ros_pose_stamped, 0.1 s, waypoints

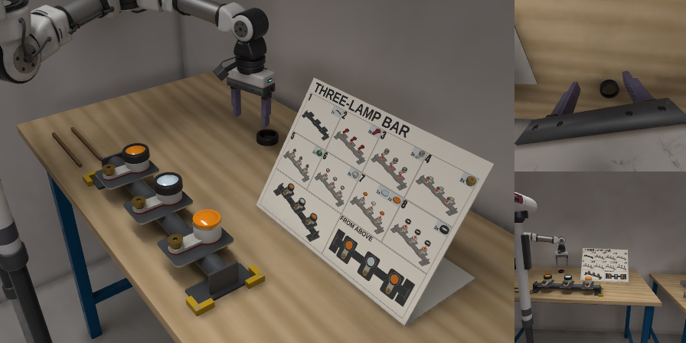R 711 -200 107, -1 -1 -100, -25 97 0, 78. Base. Camera 15 -1166 711, 50 68 -54, 80 -60 -1
pose: {position: {x: 0.7108, y: -0.2001, z: 0.1070}, orientation: {x: 0.126, y: -0.992, z: 0.002, w: 0.006}}
gripper: {position: 0.0780}
base: {forward: 0.0000, left: 0.0000, turn_left: 0.000}

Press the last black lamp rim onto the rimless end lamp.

pose: {position: {x: 0.7540, y: -0.1841, z: 0.0870}, orientation: {x: 0.129, y: -0.992, z: 0.002, w: 0.005}}
